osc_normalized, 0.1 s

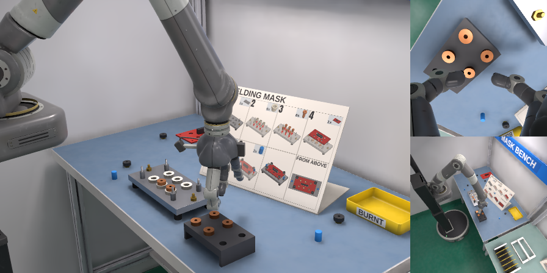R 393 -353 103, 0 0 -100, 83 56 0, 39, tips 0 -33 158, 30 125 157, 0 30 160, -30 120 162. Base. Camera -346 -1154 685, 62 70 -36, 74 -67 -3

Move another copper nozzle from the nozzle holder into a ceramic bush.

[-0.006, -0.041, -0.075, 0.006, -0.005, 0.046, 0.49, 0.000, 0.000, 0.000, 0.000, 0.000, 0.000, 0.000, 0.000, 0.000, 0.000, 0.000, 0.000, 0.000, 0.000, 0.000]
